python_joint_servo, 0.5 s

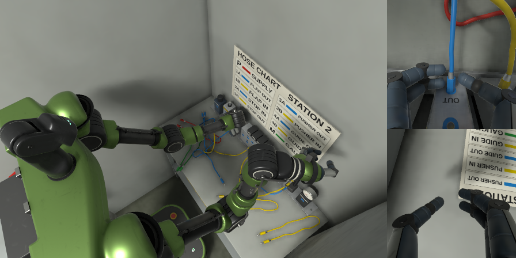R joints 1 42 130 -38 -101 -118, 645 -296 567, 82 0 -57, -15 97 -21, 24, tips 0 -21 145, 12 20 147, -12 20 147. L joints -10 38 46 -41 -86 -78, 696 191 36, 8 0 -100, 5 100 0, 18, tips 0 18 129, 12 -17 130, -12 -17 130. Torso joints 681. Base. Camera 212 -380 1277, 22 48 -85, 83 -54 -10
right.servo_j([0.019, 0.729, 2.264, -0.665, -1.760, -2.064])
right.gripper.move(0.024)
right.move_thumb(0.000, -0.021, 0.145)
right.move_index(0.012, 0.020, 0.147)
right.move_middle(-0.012, 0.020, 0.147)
left.servo_j([-0.167, 0.669, 0.801, -0.709, -1.504, -1.360])
left.gripper.move(0.018)
left.move_thumb(0.000, 0.018, 0.129)
left.move_index(0.012, -0.017, 0.130)
left.move_middle(-0.012, -0.017, 0.130)
torso.move(0.681)
base.move(0.000, 0.000, 0.000)

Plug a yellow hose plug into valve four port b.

right.servo_j([0.013, 0.628, 2.297, -0.711, -1.816, -1.828])
right.move_index(0.012, 0.019, 0.147)
left.servo_j([-0.164, 0.517, 1.192, -0.717, -1.688, -1.427])
left.gripper.move(0.019)
left.move_thumb(0.000, 0.019, 0.129)
